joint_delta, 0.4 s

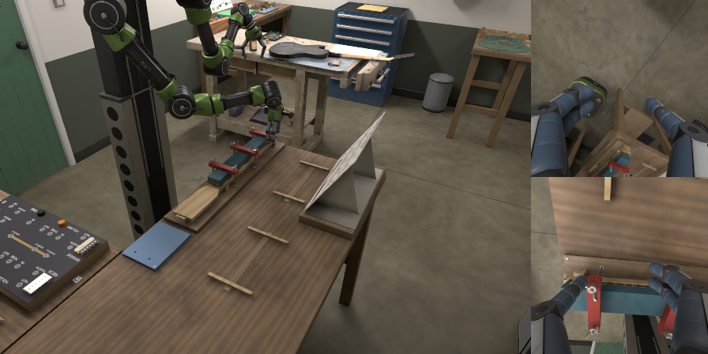R joints -43 26 72 34 -76 120, 467 221 986, 1 0 -100, 20 -98 1, 84, tips 0 -53 145, 12 48 147, -12 48 146. L joints 98 19 111 39 -108 131, 80 702 1147, 0 0 -100, 87 50 0, 71, tips 0 45 145, 12 -43 146, -12 -44 146. Torso joints 782. Base. Camera 1129 -1088 1787, -39 72 -57, 88 48 2

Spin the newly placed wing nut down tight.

R507484522502483495484t500516500i500499499m500500500 L501501496500501499500t500501499i500500500m500500500 B500500500
